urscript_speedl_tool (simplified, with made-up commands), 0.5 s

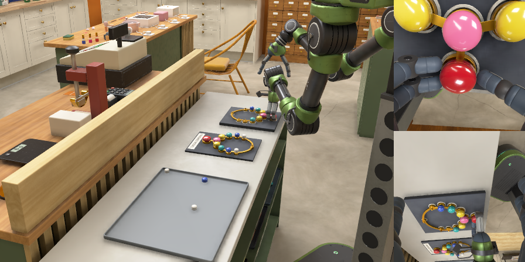R 392 616 2106, -8 97 -25, 95 0 -32, 126, tips 0 -75 146, 12 74 147, -12 74 147. L 354 767 1859, -3 100 -7, 34 8 94, 35, tips 0 27 129, 12 -25 130, -12 -25 130. Base. Camera 1608, 0 41 91, 100 0 0

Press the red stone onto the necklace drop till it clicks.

right: speedl(in_tool([0.000, 0.000, 0.000, 0.00, 0.00, 0.00]), a=5)
right: rq_move(0)
right: set_thumb([0.000, 0.000, 0.000])
right: set_index([0.000, 0.000, 0.000])
right: set_middle([0.000, 0.000, 0.000])
left: speedl(in_tool([0.000, -0.001, -0.025, -0.04, -0.01, 0.00]), a=5)
left: rq_move(180)
left: set_thumb([0.000, 0.000, 0.000])
left: set_index([0.000, -0.002, 0.002])
left: set_middle([0.000, -0.003, 0.002])
set_base([0.000, 0.000, 0.000])
